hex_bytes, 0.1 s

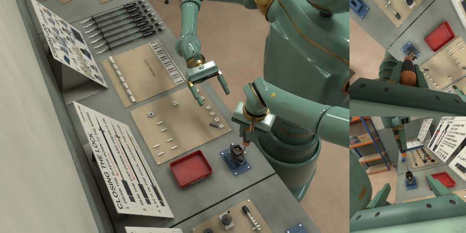R 92 923 716, 41 35 -84, -90 -1 -44, 95. L 185 891 535, -1 100 1, -87 -1 49, 29. Base. Camera 1919, -4 82 57, 100 5 0

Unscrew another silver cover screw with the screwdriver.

80080080080080080021F7F58047EF7FA7F4A29FFF800800800
